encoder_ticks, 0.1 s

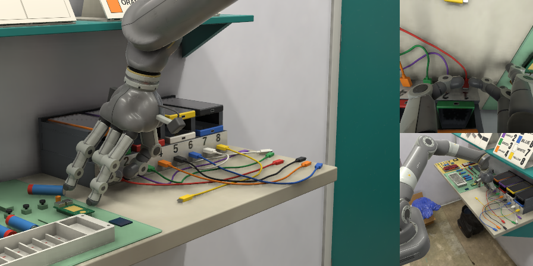R joints -59 66 -49 73 -109 -57 100, 696 387 23, 24 9 -97, -15 99 6, 8, tips 0 -17 159, 30 94 177, 0 14 161, -30 94 176. Torso joints 780. Camera -204 1061 352, 70 -68 -22, -70 -72 -1
1376,2804,1491,2874,812,1399,3180,8,0,-17,159,30,94,177,0,14,161,-30,94,176,780

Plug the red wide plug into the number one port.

1382,2812,1489,2856,809,1391,3191,0,0,-8,153,30,94,177,0,0,153,-30,94,176,780
